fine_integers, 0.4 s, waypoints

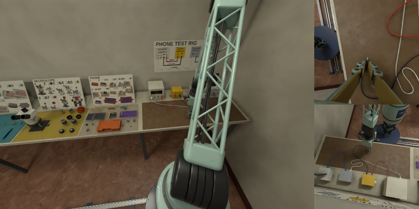R 347 -535 38, 0 0 -100, 61 -79 0, 10. Base. Camera 40 154 831, 53 -49 -69, -68 -73 0
34660,-53482,3790,29706,10070,9,1048,0,0,0

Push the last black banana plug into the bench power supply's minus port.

40241,-51865,7365,30806,6290,-89,0,-5,-6,-2
